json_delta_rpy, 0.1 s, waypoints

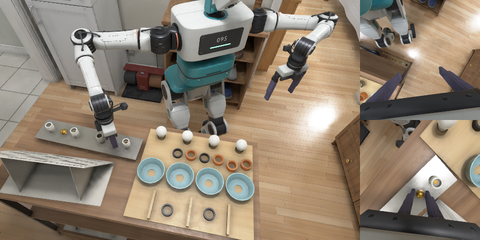R 256 -544 46, 0 0 -100, 100 5 0, 34. L 345 250 163, 0 0 -100, 0 100 0, 128. Base. Camera 865 -495 935, -55 25 -79, 37 93 3

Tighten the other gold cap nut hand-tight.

{"right": {"position": {"x": -0.7, "y": -0.4, "z": 0.0}, "rotation": {"roll": 0.2, "pitch": 0.5, "yaw": 27.5}}, "left": {"position": {"x": -0.1, "y": 0.3, "z": -0.2}}}
